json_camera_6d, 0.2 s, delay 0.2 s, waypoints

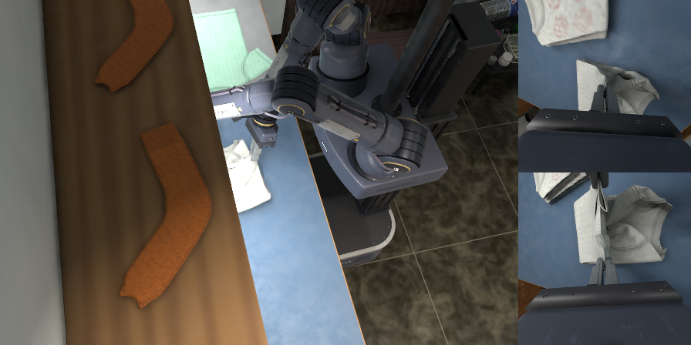R -15 -49 1521, -22 75 63, -38 -66 65, 4. L -143 -11 1490, 8 67 74, -38 -66 65, 4. Base. Camera 1450, 7 -44 -90
{"right": {"position": [-0.015, -0.049, 1.521], "rotation": [-0.899, 0.099, -0.426, -0.380, -0.658, 0.650], "gripper": 0.004}, "left": {"position": [-0.143, -0.011, 1.490], "rotation": [-0.921, 0.332, -0.201, -0.380, -0.663, 0.646], "gripper": 0.004}, "base": [0.000, 0.000, 0.000]}

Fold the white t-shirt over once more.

{"right": {"position": [-0.020, -0.058, 1.536], "rotation": [-0.905, 0.075, -0.418, -0.372, -0.616, 0.694], "gripper": 0.000}, "left": {"position": [-0.148, -0.021, 1.505], "rotation": [-0.924, 0.321, -0.208, -0.371, -0.621, 0.691], "gripper": 0.003}, "base": [0.000, 0.000, 0.000]}
